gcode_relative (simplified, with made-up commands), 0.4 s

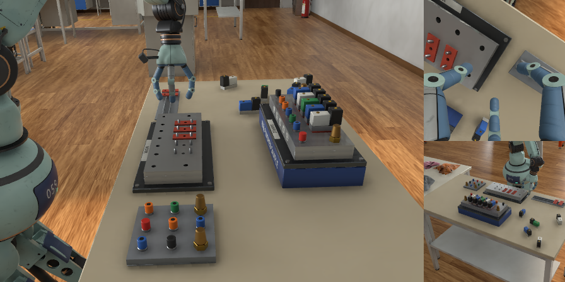R 356 287 908, -1 -23 -97, 5 97 -23, 81, tips 0 -48 147, 42 25 147, -42 25 146. Base. Camera 381 -812 1294, 7 89 -44, 100 -9 -2

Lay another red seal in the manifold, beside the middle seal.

G91 G1 X-10.6 Y97.2 Z-0.8 A0.2 B-0.2 C0.5 S82.0
